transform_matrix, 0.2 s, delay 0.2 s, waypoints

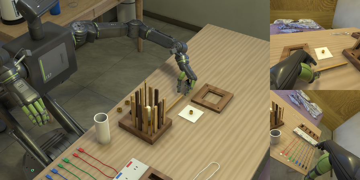R 368 -325 307, 0 0 -100, 100 0 0, 96, tips 15 -12 123, 21 106 124, 4 106 125, -13 107 122, -28 104 102. L 588 351 40, 0 -60 -80, -100 0 0, 11, tips 15 -28 124, 15 -66 125, 6 -43 70, -10 -40 65, -21 -39 58. Base. Camera 1195 -808 1128, -47 61 -64, 80 59 -3
right matrix: 0.002 1.000 -0.001 0.368 1.000 -0.002 0.001 -0.325 0.001 -0.001 -1.000 0.307; gripper: 0.096; thumb: 0.015 -0.012 0.123; index: 0.021 0.106 0.124; middle: 0.004 0.106 0.125; ring: -0.013 0.107 0.122; little: -0.028 0.104 0.102
left matrix: 0.002 -1.000 -0.001 0.588 -0.798 -0.001 -0.603 0.351 0.603 0.002 -0.798 0.040; gripper: 0.011; thumb: 0.015 -0.028 0.124; index: 0.015 -0.066 0.125; middle: 0.006 -0.043 0.070; ring: -0.010 -0.040 0.065; little: -0.021 -0.039 0.058
base: 0.000 0.000 0.000

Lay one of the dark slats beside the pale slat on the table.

right matrix: 0.002 1.000 0.000 0.368 1.000 -0.002 0.001 -0.326 0.001 0.000 -1.000 0.307
left matrix: 0.000 -1.000 -0.002 0.588 -0.802 0.001 -0.598 0.346 0.598 0.001 -0.802 0.055; gripper: 0.012; thumb: 0.016 -0.029 0.124; index: 0.016 -0.066 0.125; middle: 0.007 -0.044 0.075; ring: -0.010 -0.041 0.065; little: -0.021 -0.039 0.059
